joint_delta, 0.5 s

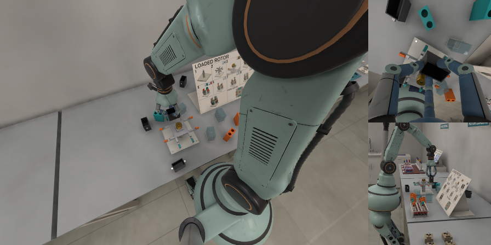R joints -16 8 118 -5 47 109, 376 99 169, 0 -3 -100, 0 -100 3, 33, tips 0 -22 144, 23 12 146, -23 11 146. Torso joints 291. Base. Camera 32 182 665, 45 -21 -87, -42 -91 0

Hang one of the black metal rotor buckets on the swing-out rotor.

R500512508498480502486t500509496i480494491m520495491 B500500500
